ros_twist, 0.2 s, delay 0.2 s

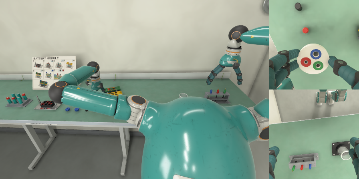R 316 -195 271, 0 0 -100, 0 100 0, 126, tips 0 -75 146, 12 74 147, -12 74 147. L 351 526 94, 1 0 -100, 97 -26 1, 50, tips 0 33 145, 12 -34 146, -12 -34 146. Camera -411 143 645, 84 16 -51, 15 -99 -5

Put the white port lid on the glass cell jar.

right_twist: {linear: {x: 0.000, y: 0.000, z: 0.000}, angular: {x: 0.00, y: 0.00, z: 0.00}}
right_gripper: {position: 0.126}
right_thumb: {thumb_x: 0.000, thumb_y: 0.000, thumb_z: 0.000}
right_index: {index_x: 0.000, index_y: 0.000, index_z: 0.000}
right_middle: {middle_x: 0.000, middle_y: 0.000, middle_z: 0.000}
left_twist: {linear: {x: 0.030, y: -0.146, z: 0.038}, angular: {x: 0.00, y: -0.02, z: -0.15}}
left_gripper: {position: 0.035}
left_thumb: {thumb_x: 0.000, thumb_y: 0.000, thumb_z: 0.000}
left_index: {index_x: 0.000, index_y: 0.000, index_z: 0.000}
left_middle: {middle_x: 0.000, middle_y: 0.000, middle_z: 0.000}
